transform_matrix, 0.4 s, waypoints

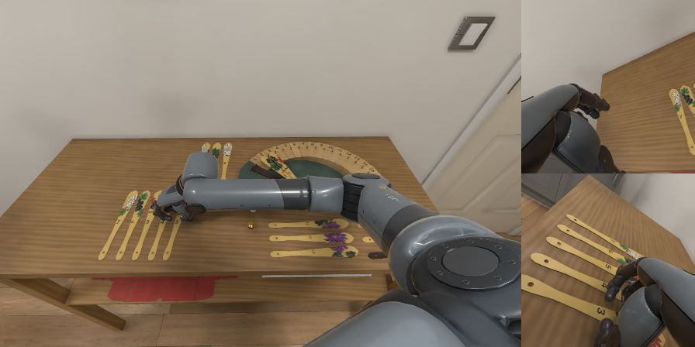R 552 29 7, -5 2 -100, 62 78 -2, 11, tips 18 27 108, 26 66 109, 6 44 71, -13 41 63. L 516 320 295, 0 0 -100, -100 0 0, 96, tips 17 13 122, 29 -106 123, 6 -107 125, -18 -107 121. Base. Head -25 46. Camera 123 -34 569, 63 -29 -72, -42 -91 0
right matrix: -0.780 0.623 -0.046 0.552 0.623 0.782 0.016 0.029 0.047 -0.016 -0.999 0.007; gripper: 0.011; thumb: 0.018 0.027 0.108; index: 0.026 0.066 0.109; middle: 0.006 0.044 0.071; ring: -0.013 0.041 0.063
left matrix: -0.002 -1.000 -0.001 0.516 -1.000 0.002 -0.003 0.320 0.003 0.001 -1.000 0.295; gripper: 0.096; thumb: 0.017 0.013 0.122; index: 0.029 -0.106 0.123; middle: 0.006 -0.107 0.125; ring: -0.018 -0.107 0.121
base: 0.000 0.000 0.000
head: -0.438 0.802

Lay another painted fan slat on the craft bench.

right matrix: -0.888 0.460 -0.029 0.559 0.457 0.887 0.073 -0.110 0.059 0.051 -0.997 0.075; index: 0.025 0.066 0.109; middle: 0.006 0.044 0.075; ring: -0.013 0.040 0.066
left matrix: -0.002 -1.000 -0.001 0.516 -1.000 0.002 -0.002 0.320 0.002 0.001 -1.000 0.295
